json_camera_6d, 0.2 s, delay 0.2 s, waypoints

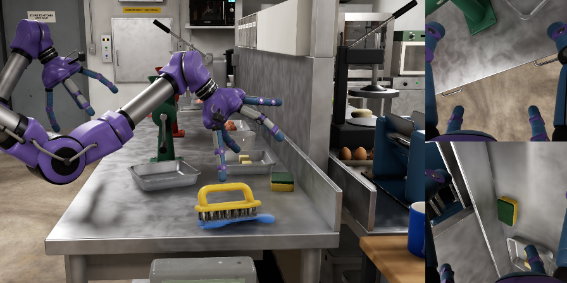R 115 2 1215, 67 70 25, -49 16 86, 180, tips 0 -100 179, 143 0 160, 0 100 179, -146 0 158. L -411 -109 1456, 49 80 35, 39 16 -91, 195, tips 0 110 179, 110 0 179, 0 -110 179, -110 0 179. Camera 1308, 0 -98 -22
{"right": {"position": [0.115, 0.002, 1.215], "rotation": [-0.561, 0.695, -0.450, -0.486, 0.164, 0.859], "gripper": 0.180, "thumb": [0.000, -0.100, 0.179], "index": [0.143, 0.000, 0.160], "middle": [0.000, 0.100, 0.179], "ring": [-0.146, 0.000, 0.158]}, "left": {"position": [-0.411, -0.109, 1.456], "rotation": [0.779, -0.583, 0.232, 0.388, 0.157, -0.908], "gripper": 0.195, "thumb": [0.000, 0.110, 0.179], "index": [0.110, 0.000, 0.179], "middle": [0.000, -0.110, 0.179], "ring": [-0.110, 0.000, 0.179]}}

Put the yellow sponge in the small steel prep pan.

{"right": {"position": [0.139, -0.007, 1.263], "rotation": [-0.331, 0.788, -0.519, -0.431, 0.363, 0.826], "gripper": 0.180, "thumb": [0.000, -0.100, 0.178], "index": [0.146, 0.000, 0.157], "middle": [0.000, 0.100, 0.179], "ring": [-0.145, 0.000, 0.158]}, "left": {"position": [-0.410, -0.109, 1.456], "rotation": [0.778, -0.583, 0.232, 0.387, 0.155, -0.909], "gripper": 0.195, "thumb": [0.000, 0.110, 0.179], "index": [0.110, 0.000, 0.179], "middle": [0.000, -0.110, 0.179], "ring": [-0.110, 0.000, 0.179]}}
